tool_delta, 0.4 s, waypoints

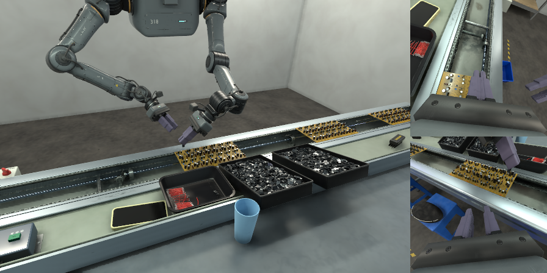R -136 541 1008, 69 56 -46, -49 -11 -86, 26. L -74 511 845, -68 71 -19, -37 -10 92, 2. Base. Camera 595, 1 50 86, 100 -2 0

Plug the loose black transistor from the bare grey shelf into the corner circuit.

R501486502499501497500 L478499521496502495501
